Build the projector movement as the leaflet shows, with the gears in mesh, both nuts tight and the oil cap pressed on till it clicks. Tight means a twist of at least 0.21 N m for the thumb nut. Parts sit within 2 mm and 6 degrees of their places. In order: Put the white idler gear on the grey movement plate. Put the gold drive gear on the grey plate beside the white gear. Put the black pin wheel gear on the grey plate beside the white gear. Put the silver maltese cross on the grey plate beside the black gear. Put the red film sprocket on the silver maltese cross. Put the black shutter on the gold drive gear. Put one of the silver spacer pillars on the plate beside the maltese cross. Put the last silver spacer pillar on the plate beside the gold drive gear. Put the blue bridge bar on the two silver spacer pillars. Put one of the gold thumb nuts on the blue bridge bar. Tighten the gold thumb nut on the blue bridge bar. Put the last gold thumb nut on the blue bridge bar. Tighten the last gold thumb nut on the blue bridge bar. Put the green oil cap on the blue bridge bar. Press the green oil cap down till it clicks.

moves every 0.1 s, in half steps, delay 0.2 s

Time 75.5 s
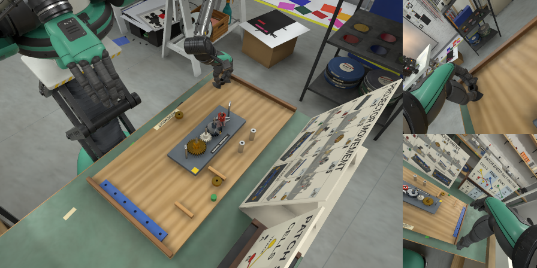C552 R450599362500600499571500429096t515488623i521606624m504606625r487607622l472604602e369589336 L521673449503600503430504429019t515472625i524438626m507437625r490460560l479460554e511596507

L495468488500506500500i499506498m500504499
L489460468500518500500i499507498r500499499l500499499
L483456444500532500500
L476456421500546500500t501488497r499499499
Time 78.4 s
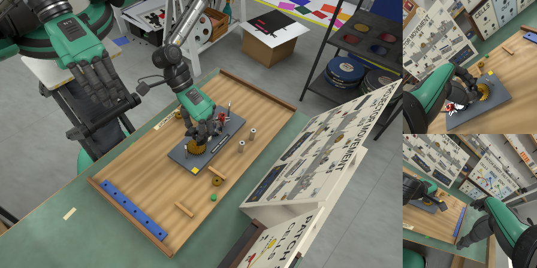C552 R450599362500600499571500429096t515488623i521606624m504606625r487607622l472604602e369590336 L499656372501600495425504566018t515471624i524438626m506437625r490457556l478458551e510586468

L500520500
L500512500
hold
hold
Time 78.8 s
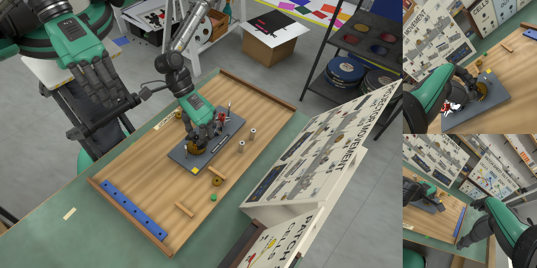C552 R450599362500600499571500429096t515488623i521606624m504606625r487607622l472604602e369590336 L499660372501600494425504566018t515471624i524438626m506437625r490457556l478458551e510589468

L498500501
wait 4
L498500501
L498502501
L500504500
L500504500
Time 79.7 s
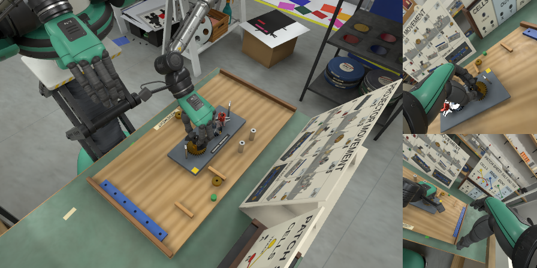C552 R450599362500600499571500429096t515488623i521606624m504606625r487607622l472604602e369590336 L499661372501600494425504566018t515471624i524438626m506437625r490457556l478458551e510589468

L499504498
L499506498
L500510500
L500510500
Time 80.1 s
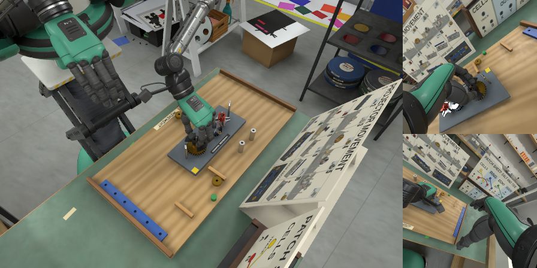C552 R450599362500600499571500429096t515488623i521606624m504606625r487607622l472604602e369590336 L498662372500600494425504566018t515471624i524438626m506437625r490457556l478458551e510590468

L500510500
hold
Lt500488497m500504499
hold
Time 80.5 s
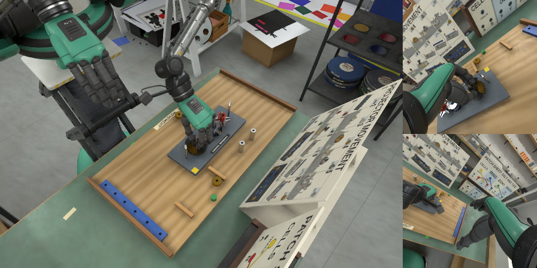C552 R450599362500600499571500429096t515488623i521606624m504606625r487607622l472604602e369590336 L499664372501600494425504566018t515471624i524438626m506437625r490457556l478458551e510591467

hold
L501502502500492500500
L501500502500486500500
L500500500500482500500e494496484
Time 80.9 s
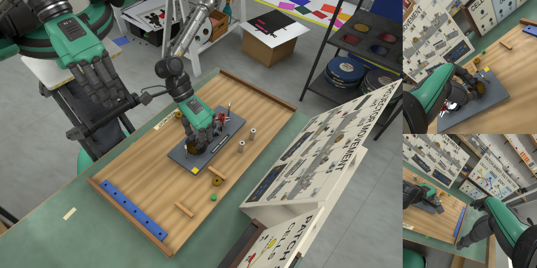C552 R450599362500600499571500429096t515488623i521606624m504606625r487607622l472604602e369590336 L499664372501600494424504565018t515471624i524438626m506437625r490457556l478458551e510591467

L500502500500484500500
L500502500500490500500
hold
Lt503488497m500505498
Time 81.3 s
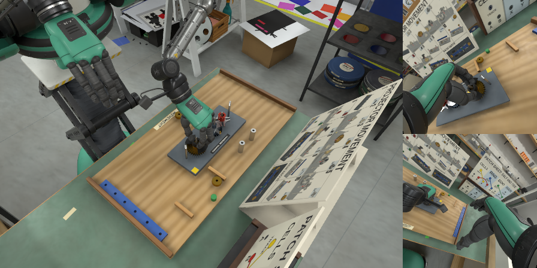C552 R450599362500600499571500429096t515488623i521606624m504606625r487607622l472604602e369589336 L499664372501600494418504556018t514471624i524438626m506437625r490457556l478458551e509591464

hold
L498500501500498500500
L498500501500492500500
L500502500500484500500
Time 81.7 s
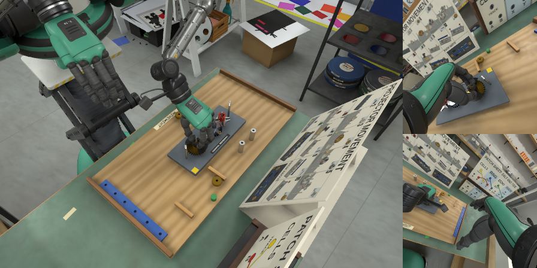C552 R450599362500600499571500429096t515488623i521606624m504606625r487607622l472604602e369590336 L499664372501600494417504556018t515471624i524438626m506437625r490457556l478458551e509591464

L500500500500478500500
L498500501500478500500
L498500501500486500500
hold
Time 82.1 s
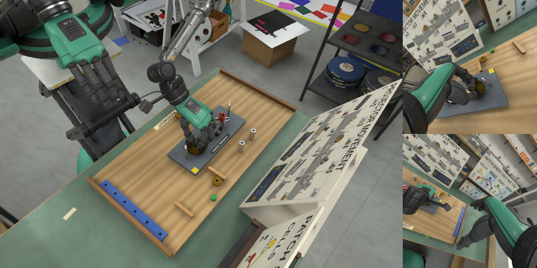C552 R450599362500600499571500429096t515488623i521606624m504606625r487607622l472604602e369590336 L499664372502600494411504545018t515471624i524438626m506437625r490457556l478458551e508591462

hold
L500500500500514500500
L500500500500528500500
L500500503500522500500
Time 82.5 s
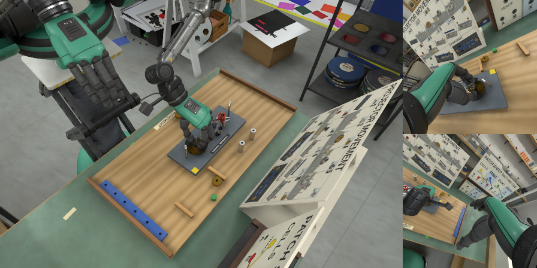C552 R450599362500600499571500429096t515488623i521606624m504606625r487607622l472604602e369590336 L498664372502600494409504542018t515471624i524438626m506437625r490457556l478458551e508592460

L501500502
L500500500500502500500e499492498
hold
hold
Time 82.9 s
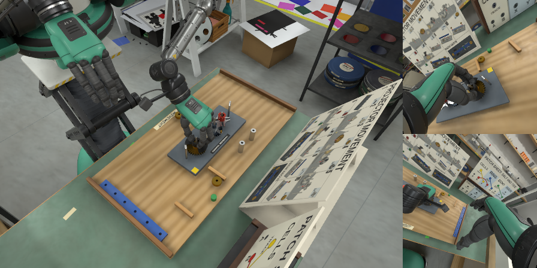C552 R450599362500600499571500429096t515488623i521606624m504606625r487607622l472604602e369590336 L498664372501600494415504553018t516471624i524438626m506437625r490457556l478458551e509592463

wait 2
Lt501494499i499504499m500502500
Lt499500500i500501500m500501500
Lt500501500i500499500m500499500
L500500500t500502500i500498500m500498500
Lt500502500i500498500m500497500
Lt500503500i500497500m500497500
Lt500505500i500494500m500496500r500502504l501502502
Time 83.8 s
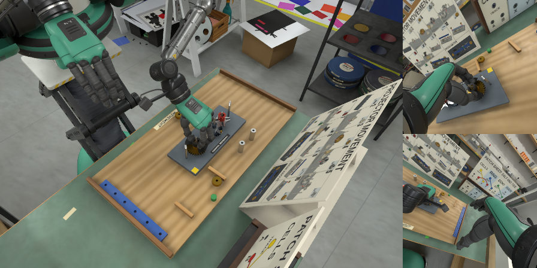C552 R450599362500600499571500429096t515488623i521606624m504606625r487607622l472604602e369590336 L498664372501600494416504553022t515473625i524436626m506435625r490457556l478458551e509591463

Ll500501503
Lr500502507l501502506
L500494500r500500504l500501504
L500486500t500499500i500500499r500500504
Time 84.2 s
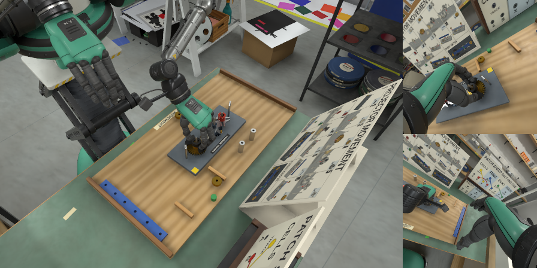C552 R450599362500600499571500429096t515488623i521606624m504606625r487607622l472604602e369590336 L499664372501600494416504553031t515478624i524431626m506431625r490459559l478459553e509591463

L504474502r500500502l500500502
L510466502t500498500r500500502
L530458509500502500500r500500502
L555456517500506500500l500500501
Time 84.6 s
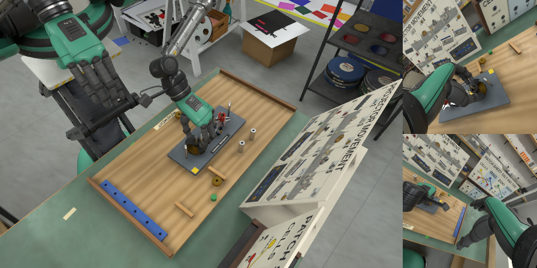C552 R450599362500600500571500429096t515488623i521606624m504606625r487607622l472604602e369590336 L499661372501600494416504554031t515477624i524430625m506431625r490459564l478461558e509590464

L580464525502508499500r500501501
L598474528502508499500r500501501e510492556
L608488530502508499500l501500501e508494553
L609496532503510497500e506500552
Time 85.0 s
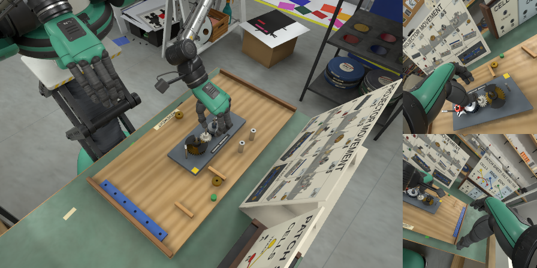C552 R450599362500600500571500429096t515488623i521606624m504606625r487607622l472604602e369590336 L512653376502600495418504557030t515476624i524430625m506431625r490459566l478461559e511587472

L602510530502510496500e505510537
L588522526500508497500
L564532518500504497500
L535538510502502499500
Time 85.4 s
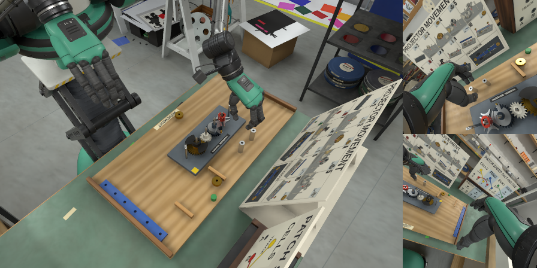C552 R450599362500600499571500429096t515488623i521606624m504606625r487607622l472604602e369590336 L534653382503600496422504563030t515476624i524430625m506431625r490460566l479461560e512587482

L512528505
L504512502
hold
hold
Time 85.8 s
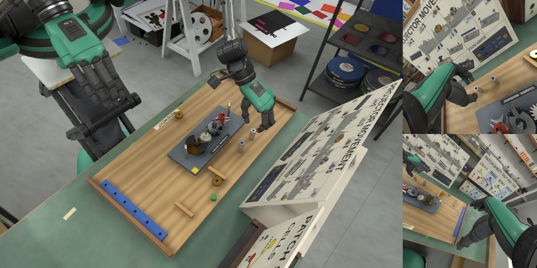C552 R450599362500600500571500429096t515488623i521606624m504606625r487607622l472604602e369590336 L541659384503600497423504564030t515476624i524430625m506431625r490460566l479461560e513591484

hold
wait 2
L499512498t500497500i500503500m500502500
L499524498t500494499i499502500m500503499r500500499
L499532498t500498500m500502500r499500500
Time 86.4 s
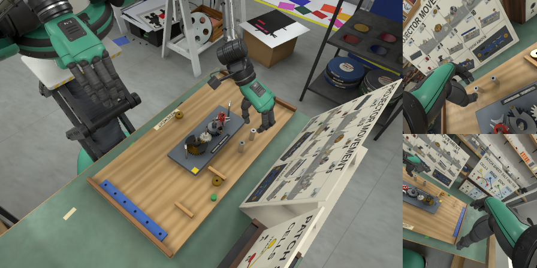C552 R450599362500600499571500429096t515488623i521606624m504606625r487607622l472604602e369590336 L541660384503600497423505564030t515476624i524430625m506431625r490460566l479461560e513591484

L500530500t500496499i500501500m500502499r500500499
L498526501t500491498i500504499m500504499r500499498l500500498
L498518501t500499500i501500500m500501500r501500500l500501500
L497510500t499504501i500500501m500499501r500500501
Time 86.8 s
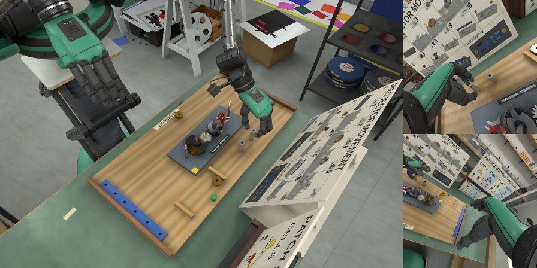C552 R450599362500600499571500429096t515488623i521606624m504606625r487607622l472604602e369590336 L541666384503600497423504564023t516471624i524433625m506434625r490460566l479461560e513593483

Li500499501l500500501
L500500500
Lt500501500
Lt500496500i500504500m500503500
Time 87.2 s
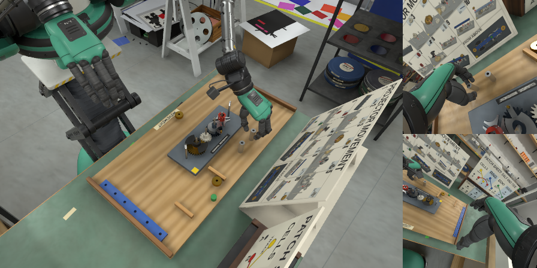C552 R450599362500600499571500429096t515488623i521606624m504606625r487607622l472604602e369590336 L541668384503600497423505564024t515473624i524433626m506434625r490460566l479461560e513595482

L500498500t500494500i500506500m500505500
Li500506500m500505500
Lt500495500i500506500m500505500
Lt500496500i500506500m500505500
Lt500496500i500506500m500505500
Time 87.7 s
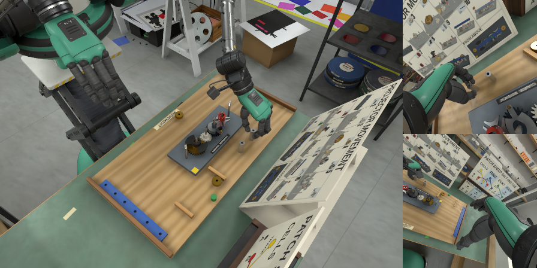C552 R450599362500600499571500429096t515488623i521606624m504606625r487607622l472604602e369590336 L541668384503600497423505564014t515468624i524439626m506438625r490460566l479461560e513595482

Lt500499499i500502499m500501499
Lt501494498i499503498m500502498r500500499l500500499
Lt501489497i499504498m500504498r500500497l501500497
Lt501487496i499505498m500505498
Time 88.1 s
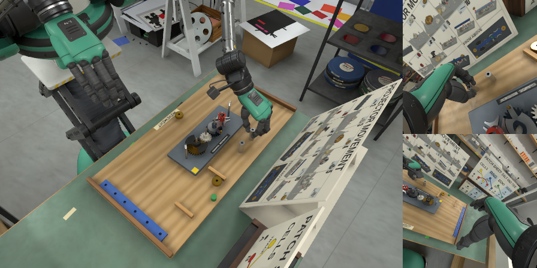C552 R450599362500600499571500429096t515488623i521606624m504606625r487607622l472604602e369590336 L541668384503600497423505564010t515467625i524443626m506441626r490460566l479461560e513595482

Lt501489497r500500497
L500498500i498506498m499507497r500500497l501500497
L500488500e500490500
L500476500r500500497e500484503
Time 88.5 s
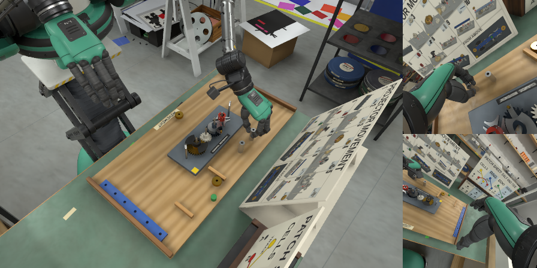C552 R450599362500600499571500429096t515488623i521606624m504606625r487607622l472604602e369590336 L541668384503600497423505564007t515464624i524444625m507441625r490460563l479461557e513595482

L500470500r500500497l500500498e499486506
L500470500e499488506
L498470501e499488508
L495468507i499505499r500499498l500499498e499486511
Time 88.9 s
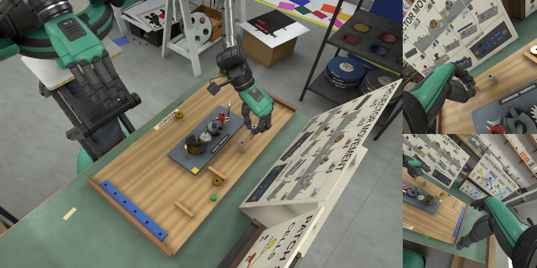C552 R450599362500600499571500429096t515488623i521606624m504606625r487607622l472604602e369590336 L541663384503600497423505564007t515465624i523444625m506441625r490460559l479461554e513592483

L486458517
L473452533
L458444550t500489497r499499499l500499499
L449438560
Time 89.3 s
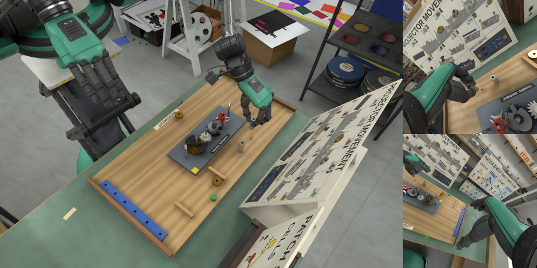C552 R450599362500600500571500429096t515488623i521606624m504606625r487607622l472604602e369589336 L539656386504600497423505564007t515465624i523444626m506441625r491459557l479460552e513589486

L444442564
L446454563r500498499l500499500
Re500498500 L460484549e490496547
L476510528
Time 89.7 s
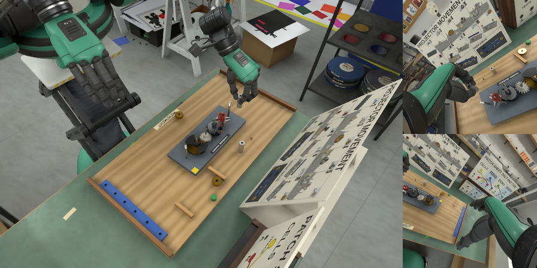C552 R450599362500600500571500429096t515488623i521606624m504606625r487607622l472604602e369589336 L528644399504600496423505564007t515464624i523444626m506441625r490459556l478459551e512587499

L489516512
hold
hold
Lt499490496
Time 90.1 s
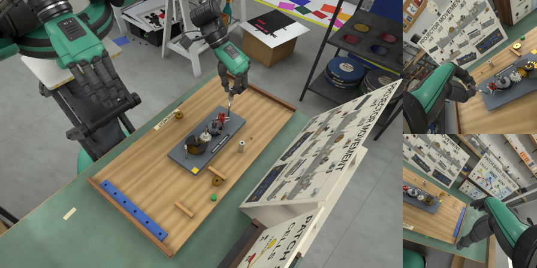C552 R450599362500600499571500429096t515488623i521606624m504606625r487607622l472604602e369589336 L524645404504600497423505564007t515464624i523444626m506441625r490457556l478458551e510587506

hold
hold
hold
L500502497500500503500
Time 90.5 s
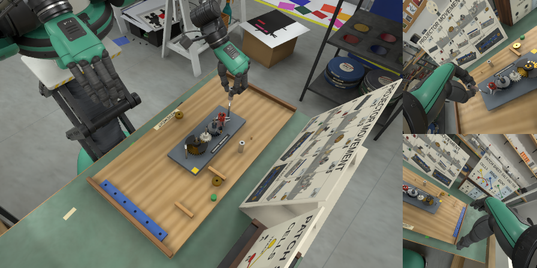C552 R450599362500600499571500429096t515488623i521606624m504606625r487607622l472604602e369589336 L524645404503600497423505564007t514465624i523444626m506441625r490457556l478458551e510587506

L500506497499500506500
L499508498499500506500
L500510500
L500510500
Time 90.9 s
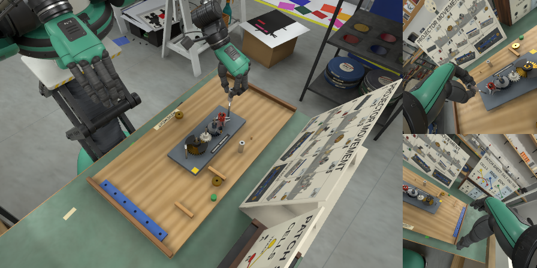C552 R450599362500600499571500429096t515488623i521606624m504606625r487607622l472604602e369589336 L524646403501600497423503564007t514465624i523444626m506441625r490457556l478458551e510587506

L500510500
L500508500
hold
hold
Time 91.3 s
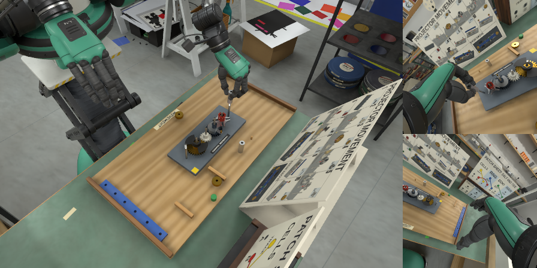C552 R450599362500600499571500429096t515488623i521606624m504606625r487607622l472604602e369589336 L524648403500600497423502564007t514465624i523444626m506441625r490457556l478458551e510588506

hold
L498516501
L498532501
L500544500
L500546500
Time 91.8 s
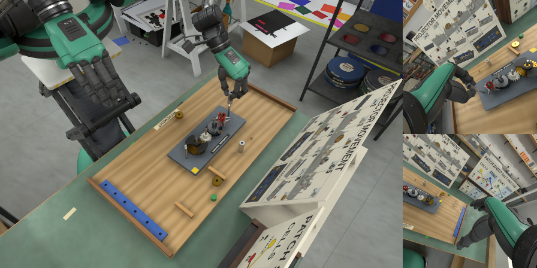C552 R450599362500600499571500429096t515488623i521606624m504606625r487607622l472604602e369589336 L524649403500600497423502564007t514465624i523444626m506441625r490457556l478458551e510588506

L501550502
L501542502
L500532500e502504493
L500522500e502500496
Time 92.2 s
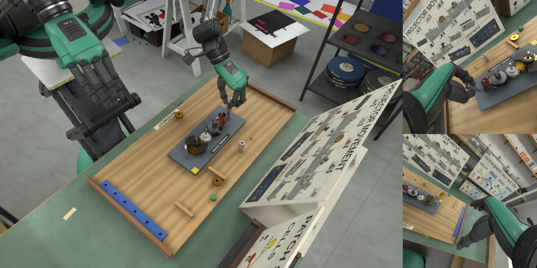C552 R450599362500600499571500429096t515488623i521606624m504606625r487607622l472604602e369589336 L524659403500600497423502564006t514465624i523445625m506441625r490457556l478458551e511591504

L500510500
hold
hold
hold
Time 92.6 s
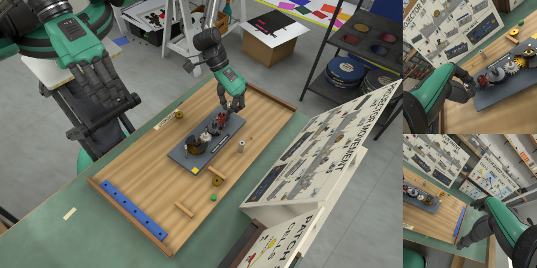C552 R450599362500600499571500429096t515488623i521606624m504606625r487607622l472604602e369589336 L524664403500600497423502564006t514464624i523445625m506441625r490457556l478458551e511592503

Lt499492498i500502499m500505498
L501496502t500497499i500501499m500502499
Lt500501500i500499500m500499500
Lt500501500i500499500m500499500
Lt500502500i499498500m500498500
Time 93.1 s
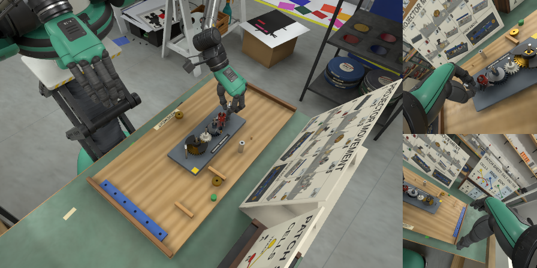C552 R450599362500600499571500429096t515488623i521606624m504606625r487607622l472604602e369589336 L524664403500600497423502564007t514465624i524445625m506441625r490457556l478458551e511592503

Lt500502500i499497500m500498500
Lt500506500i500493500m500494500r500501501l500501501
Lt500506500i500489500r500501502l500500503
Li501492500r500502506l500501504
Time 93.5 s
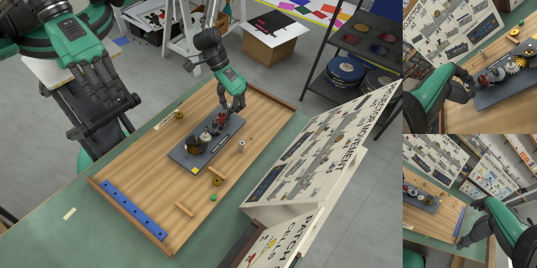C552 R450599362500600499571500429096t515488623i521606624m504606625r487607622l472604602e369589336 L524664403500600497423502564012t514467624i523442625m506438625r490457556l478458551e511592503

Lt501502500m501499500r500501504l501503504
L498490501r500503504l501502505
L498472501i500501500r500502503l500500503
L500460500500500497500r500501503l500500503
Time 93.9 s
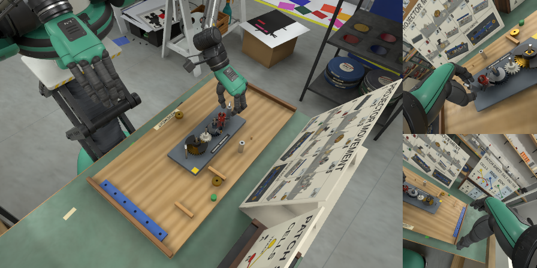C552 R450599362500600499571500429096t515488623i521606624m504606625r487607622l472604602e369589336 L524664404500600497423502564025t514473624i524433625m506433626r490459561l478460555e511592503

L500460503501500494500
L498472501501500494500r500500502
Lr500499501l501500501
Lr500499501
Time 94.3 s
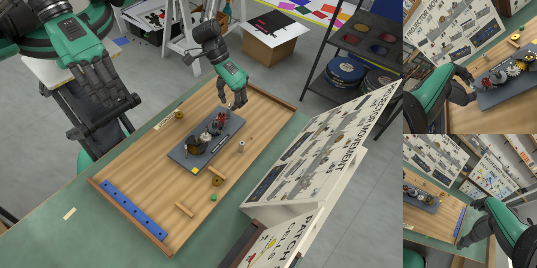C552 R450599362500600499571500429096t515488623i521606624m504606625r487607622l472604602e369589336 L524657404502600497423504564024t515473624i524434625m507433626r490461564l478461559e511591505

L501500502r500499501
hold
hold
hold
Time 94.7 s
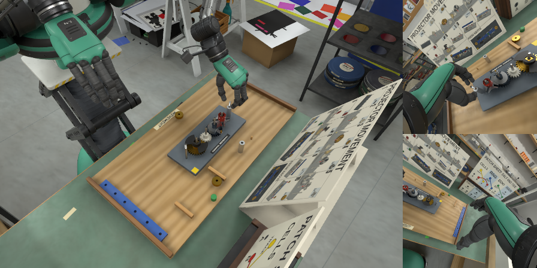C552 R450599362500600499571500429096t515488623i521606624m504606625r487607622l472604602e369589336 L524656404503600497423505564024t515473624i524434625m507433626r490460565l479461560e511590505

hold
L500512500
L501524502
L501532502
L500534500
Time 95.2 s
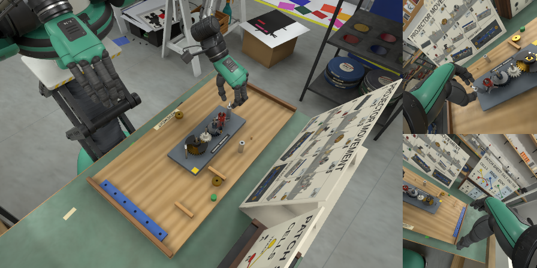C552 R450599362500600499571500429096t515488623i521606624m504606625r487607622l472604602e369589336 L524656404504600497423505564024t515473624i524434625m507433626r490460566l479461560e511591505

L499528498e502502490
L497518500
L500508500
hold
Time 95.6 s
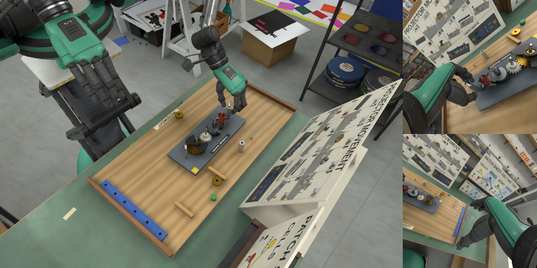C552 R450599362500600499571500429096t515488623i521606624m504606625r487607622l472604602e369589336 L524663404503600497423504564024t515473624i524434625m507433626r490460566l479461560e511592504

hold
hold
Lt500496500i500505500m500506500
hold
Lt500496500i500505500m500506500
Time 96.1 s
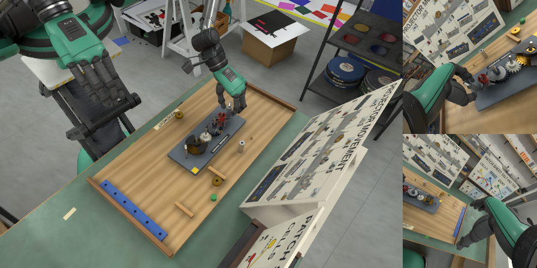C552 R450599362500600499571500429096t515488623i521606624m504606625r487607622l472604602e369589336 L524664404503600497423505564024t515473624i524434625m507433626r490460566l479461560e511592503

Lt500497500i500505500m500506500
Lt500497500i500505500m500506500
Lt500497501i500505500m500506500
Lt500496500i500500499m500501499
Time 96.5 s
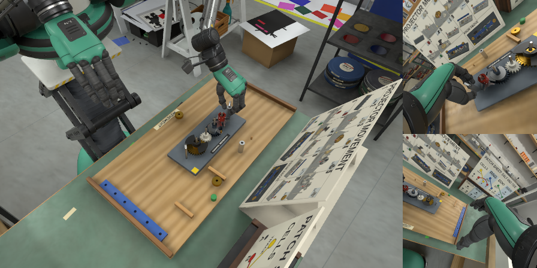C552 R450599362500600499571500429096t515488623i521606624m504606625r487607622l472604602e369589336 L524664404503600497423505564013t515469624i524439626m507441626r490460566l479461560e511592503

Lt500495500
Lt500497499i499504499m499504498
Lt500494498i499507499m499507498r500500498l500500498
Lt501490496i498510498m499509497r500500497
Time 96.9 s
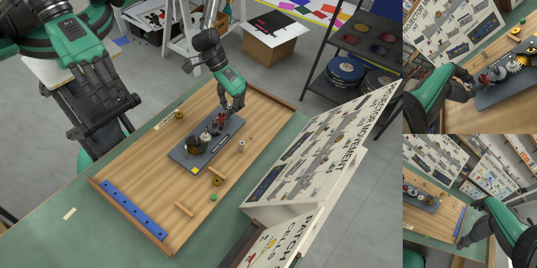C552 R450599362500600499571500429096t515488623i521606624m504606625r487607622l472604602e369589336 L524664404503600497423505564009t515466625i524441625m507442626r490460566l479461560e511592503

Ll501500497
Lt500489496r500500497
L497498503t500495499i499503499m500503499r500500499l500500499
Lt500500501i501500500m500499500r500500501l499500501
